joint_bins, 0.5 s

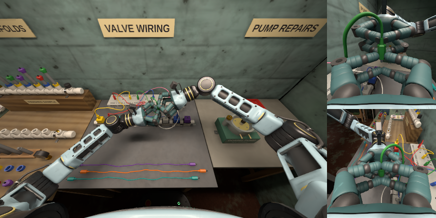R joints 61 39 -63 98 120 -59 31, 452 28 225, -15 89 -44, 99 17 0, 0, tips 19 -6 107, 19 7 107, -19 4 108, -19 -5 108. L joints 17 40 -38 107 138 -37 -3, 457 7 202, 24 -96 13, -97 -24 0, 7, tips 19 12 109, 19 -12 108, -19 -6 110, -19 6 110. Torso joints 692. Base. Head 0 49. Camera 132 0 590, 66 0 -75, 0 -100 0

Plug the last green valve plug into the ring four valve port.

128 128 128 128 128 128 128 49 128 108 137 128 152 143 128 154 142 128 103 142 128 128 128 128 128 128 128 5 128 128 128 128 128 128 128 128 128 128 128 128 128 128 128 128 128 128
